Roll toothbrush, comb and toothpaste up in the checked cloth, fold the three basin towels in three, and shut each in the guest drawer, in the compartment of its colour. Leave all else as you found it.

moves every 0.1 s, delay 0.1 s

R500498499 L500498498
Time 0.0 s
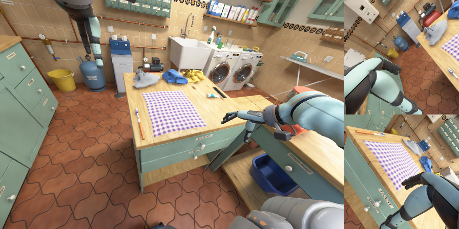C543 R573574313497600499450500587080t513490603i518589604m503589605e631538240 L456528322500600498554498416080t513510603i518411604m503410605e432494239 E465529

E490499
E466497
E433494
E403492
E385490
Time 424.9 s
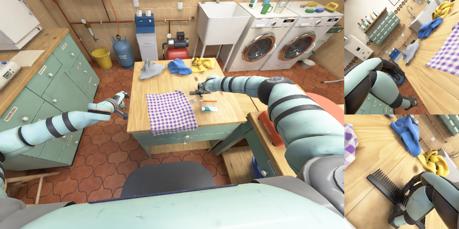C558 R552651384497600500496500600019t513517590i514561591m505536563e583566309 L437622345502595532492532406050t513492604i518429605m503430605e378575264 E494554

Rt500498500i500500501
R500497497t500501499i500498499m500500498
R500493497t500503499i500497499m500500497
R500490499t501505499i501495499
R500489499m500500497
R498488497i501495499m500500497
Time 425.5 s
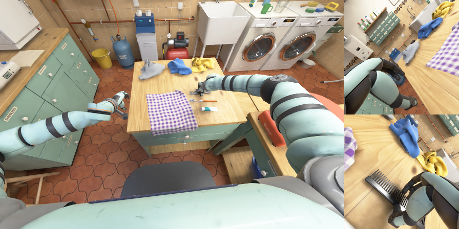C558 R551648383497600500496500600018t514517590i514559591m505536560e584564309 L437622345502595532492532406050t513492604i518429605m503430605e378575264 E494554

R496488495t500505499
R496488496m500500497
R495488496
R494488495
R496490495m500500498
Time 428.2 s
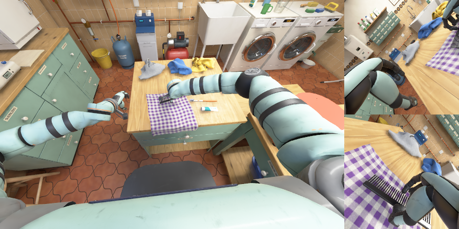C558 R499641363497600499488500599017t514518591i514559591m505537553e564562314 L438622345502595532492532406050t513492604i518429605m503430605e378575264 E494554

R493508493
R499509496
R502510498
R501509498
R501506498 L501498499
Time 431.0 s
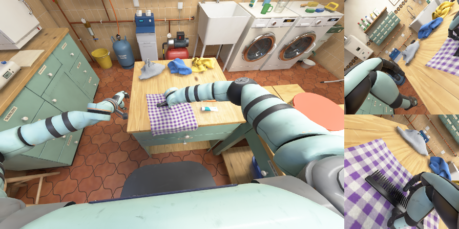C558 R497649360497600500488500599028t512511591i513567591m505537559e560570312 L437622345502595532492532406050t513492604i518429605m503430605e378575264 E494554

Rt501499500
Rm500500501
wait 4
R501499500
hold
hold
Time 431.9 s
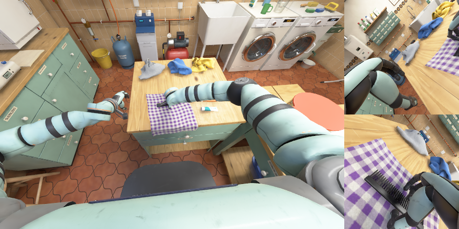C558 R497650361497600500488500599031t513509591i513569592m505537562e559570312 L437622345502595532492532406050t513492604i518429605m503430605e378575264 E494554

hold
R501491499
R502484499
R501482499e503486504
R502482498
R514486496499501500500
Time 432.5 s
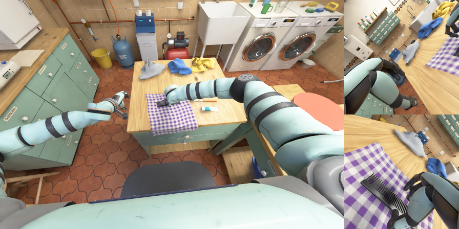C558 R497645360497600500488499599031t513509591i513569592m505537562e561566314 L437622345502595532492532406050t513492604i518429605m503430605e378575264 E494554

R527492494499502500500
R534494494500502500500
R536494493500502500500
R537494493500502500500e530490495
R536494493499502500500
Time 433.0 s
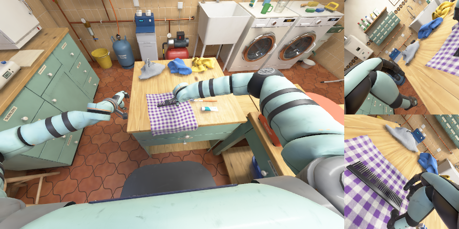C558 R510640358497600500491499600031t513509591i513569592m505537562e575561313 L437621345502595532492532406050t513492604i518429605m503430605e378575264 E494554

R535493494499502500500
R533493494500502500500
R533494494500503500500
R534494495
R534493495500502499500e522488490
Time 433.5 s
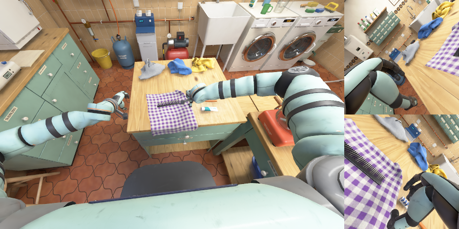C558 R529637354496600500495499600031t513509591i513569592m505537562e591557308 L437622345502595532492532406050t513492604i518429605m503430605e378575264 E494554

R533493495500503499500
R533493495
R533493495499502500500
R533492493499503500500
R530492492
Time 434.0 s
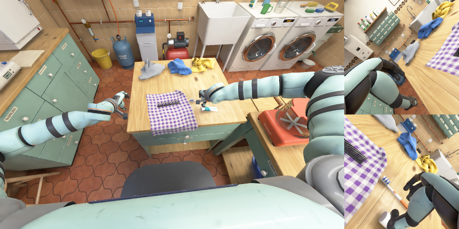C558 R547634352497600500499500600031t513509591i513569592m505537562e604551300 L437622345502595532492532406050t513492604i518429605m503430605e378575264 E494554

R518495495500501500500
hold
hold
hold
R500498499
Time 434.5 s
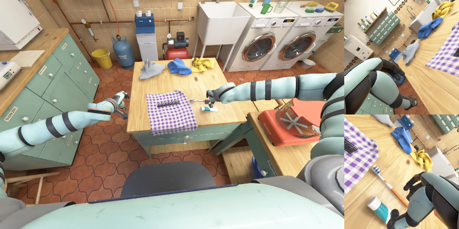C558 R556632350497600500501500600031t513509591i513569592m505537562e609549296 L437622345502595532492532406050t513492604i518429605m503430605e378575264 E494554

hold
Rt501499503i500502504m500500504
Rt503494509i501509510m499501517
Rt500487512i502516512m498519535
Rt498483510i503514509m498546539
Rt499486505i504511503m499546527
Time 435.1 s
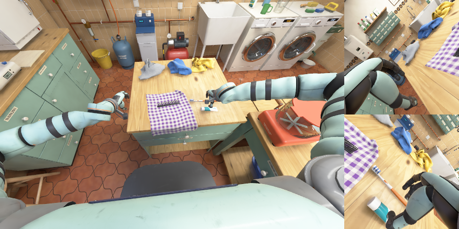C558 R556632350497600500501500600041t515504599i513579601m504538579e610548296 L437622345502595532492532406050t513492604i518429605m503430605e378575264 E494554

Rm500537509
Rt500497499m500518500
Ri501500500
hold
hold
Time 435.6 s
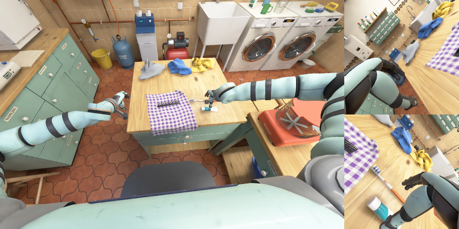C558 R556632350497600500501500600080t513490603i517589604m503588605e610548296 L437622345502595532492532406050t513492604i518429605m503430605e378575264 E494554

hold
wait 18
R500503505t500506502i500494501m500497500
R501506511500501500500t500509502i500492501m500492500
R501506514t500510501i500492501m500488500
R500506514500501500500t500509500i500493500m500488500e490504509
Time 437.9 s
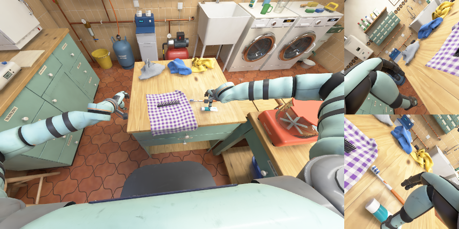C558 R556634352497600500502500600079t513494604i518584605m503586605e608550297 L437622345502595532492532406050t513492604i518429605m503430605e378575264 E494554

R501506514500502500500t500511500i500489500m500488500e489504509
R500505515t500502500i500497500m500499500
R500505514501501500500t500509500i500493500m500497500
R501508512t500504500i500497500m500496500
R501509508t500510500i500491500m500489500
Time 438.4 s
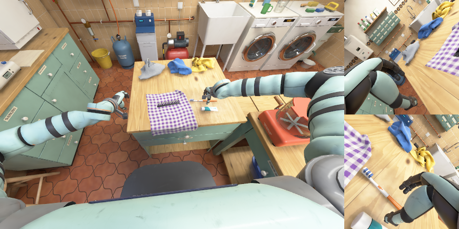C558 R556638361497600500504500600057t513505605i518574605m503575605e603552301 L437621345502595532492532406050t513492604i518429605m503430605e378575264 E494554

R500510503t500501500i500499500m500499500
R500510501t500507500i500495500m500498500
R500509501t500502500m500496500
R500506501t500504500i500495500m500495500
R500504500t500503500i500496500m500495500
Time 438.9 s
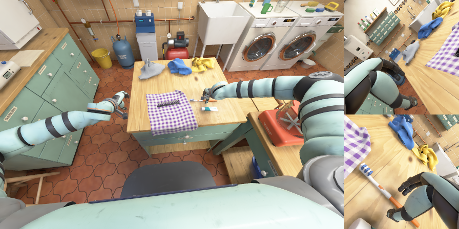C558 R556644364497600500504500600041t513513605i518567605m503568605e600557302 L437621345502595532492532406050t513492604i518429605m503430605e378575264 E494554

R500503499t500505499i500496499m500499499
R501502499t500501500i500498500m500498500
R501502499t500504500i500497500m500498500
R500501499t500499500i500500501m500499500
R500500499500501500500
